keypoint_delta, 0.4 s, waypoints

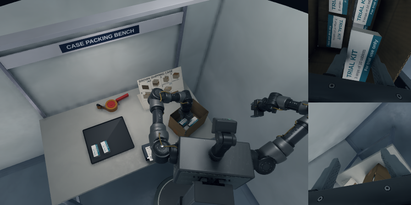R 728 1278 789, 4 93 37, -9 38 -92, 80. L 276 1479 808, 12 98 -13, 65 -18 -73, 46. Base. Camera 1649, 1 83 55, 100 -2 0

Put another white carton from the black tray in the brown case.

R500500499 L507578492494501506505498495 B500500500
